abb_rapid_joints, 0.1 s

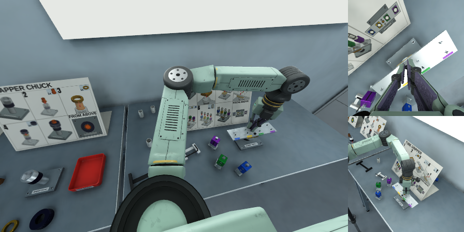R joints 11 104 87 96 76 92 -68, 486 -454 95, 0 0 -100, -64 -77 0, 5. Torso joints 615. Base. Head -12 48. Camera 233 -17 543, 65 -14 -74, -21 -98 0
MoveAbsJ [11.1,103.9,86.8,95.9,75.9,91.8,-67.8], vmax, fine, tool0;
g_MoveTo 4.9;
Set_torso [614.7];
Set_base [0.0,0.0,0.0];
Set_head [-12.1,48.0];

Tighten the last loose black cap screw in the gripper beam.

MoveAbsJ [11.1,103.7,86.6,95.9,76.1,92.0,-64.4], vmax, fine, tool0;
g_MoveTo 0.1;
Set_base [0.0,-0.1,0.0];
Set_head [-12.2,47.9];
